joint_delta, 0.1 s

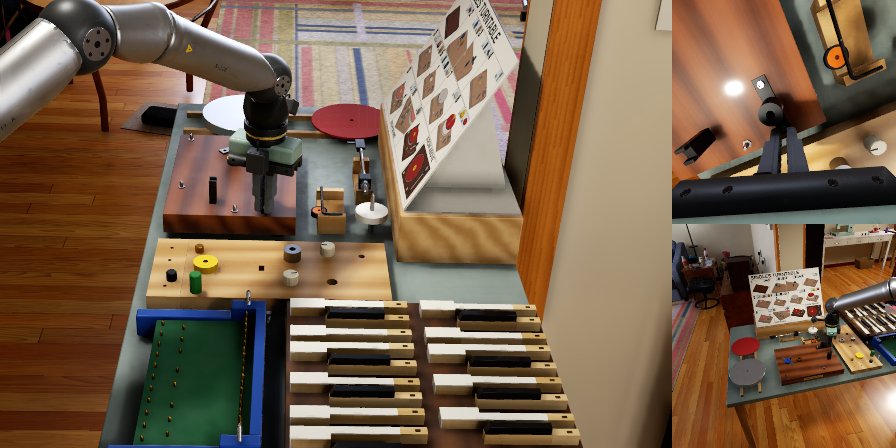R joints -47 59 -3 61 3 60 -26, 516 479 827, -1 0 -100, 94 -35 0, 6. Torso joints 485. Base. Camera 544 -995 1673, 5 86 -51, 100 -3 5

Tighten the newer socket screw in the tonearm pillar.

R467503439501562502755494 B500500500
